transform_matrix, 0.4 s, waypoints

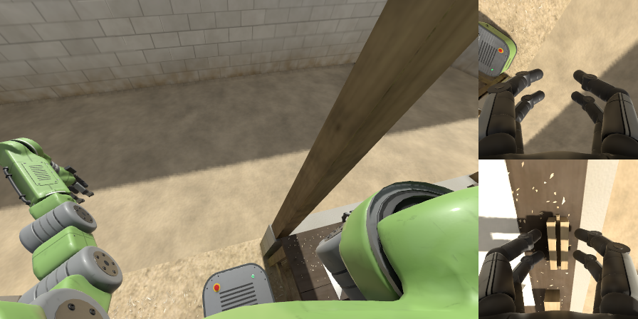R 212 -648 765, 0 0 -100, 100 2 0, 46, tips 19 -31 147, 18 31 147, -18 31 147, -18 -31 147. L 564 527 1041, -1 -1 -100, 81 58 -1, 42, tips 18 29 146, 18 -30 147, -18 -29 147, -18 29 147. Base. Head -14 53. Camera 106 -19 1674, 59 -15 -80, -24 -97 0
right matrix: -0.016 1.000 0.000 0.212 1.000 0.016 0.001 -0.648 0.001 0.000 -1.000 0.765; gripper: 0.046; thumb: 0.019 -0.031 0.147; index: 0.018 0.031 0.147; middle: -0.018 0.031 0.147; ring: -0.018 -0.031 0.147
left matrix: -0.581 0.814 -0.008 0.564 0.814 0.581 -0.009 0.527 -0.003 -0.012 -1.000 1.041; gripper: 0.042; thumb: 0.018 0.029 0.146; index: 0.018 -0.030 0.147; middle: -0.018 -0.029 0.147; ring: -0.018 0.029 0.147
base: 0.000 0.000 0.000
head: -0.247 0.919

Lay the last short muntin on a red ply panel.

right matrix: -0.016 1.000 0.001 0.212 1.000 0.016 -0.001 -0.648 -0.001 0.001 -1.000 0.765; gripper: 0.034; thumb: 0.019 -0.025 0.147; index: 0.018 0.026 0.147; middle: -0.018 0.026 0.147; ring: -0.018 -0.025 0.147
left matrix: -0.581 0.814 -0.007 0.564 0.814 0.581 -0.010 0.527 -0.003 -0.012 -1.000 1.041; gripper: 0.043; middle: -0.018 -0.030 0.146; ring: -0.018 0.029 0.146
